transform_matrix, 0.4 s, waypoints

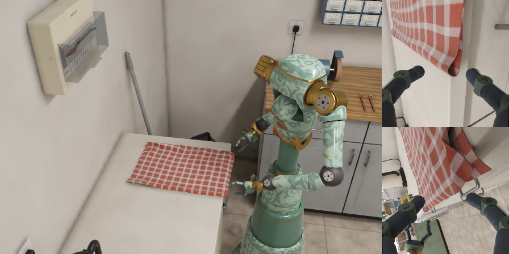R 109 -218 939, 90 3 -44, -44 -3 -90, 34, tips 0 -22 96, 0 22 97. L 308 -11 934, 48 -70 -52, -33 40 -85, 34, tips 0 22 97, 0 -22 97. Camera 1179 923 2169, -46 -67 -58, -82 57 -1
right matrix: 0.044 -0.441 0.896 0.109 -0.999 -0.029 0.034 -0.218 0.011 -0.897 -0.442 0.939; gripper: 0.034; thumb: 0.000 -0.022 0.096; index: 0.000 0.022 0.097
left matrix: -0.811 -0.327 0.485 0.308 -0.584 0.404 -0.704 -0.011 0.035 -0.854 -0.518 0.934; gripper: 0.034; thumb: 0.000 0.022 0.097; index: 0.000 -0.022 0.097

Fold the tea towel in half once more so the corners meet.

right matrix: -0.092 -0.470 0.878 0.108 -0.996 0.048 -0.079 -0.217 -0.005 -0.882 -0.472 0.909; thumb: 0.000 -0.023 0.096
left matrix: -0.817 -0.291 0.498 0.309 -0.577 0.411 -0.706 -0.012 0.000 -0.864 -0.504 0.908
